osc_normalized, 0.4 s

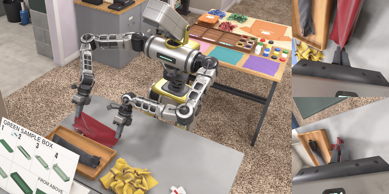R 487 -301 883, 41 -1 -91, -91 -11 -40, 5. L 466 -36 867, 40 -1 -91, -91 -12 -40, 3. Base. Camera 1328 688 1952, -67 -44 -59, -58 81 5

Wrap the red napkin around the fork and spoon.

[-0.109, -0.016, -0.099, 0.049, -0.101, 0.004, 0.94, -0.109, -0.008, -0.057, 0.044, -0.107, 0.006, 0.95, 0.000, 0.000, 0.000]
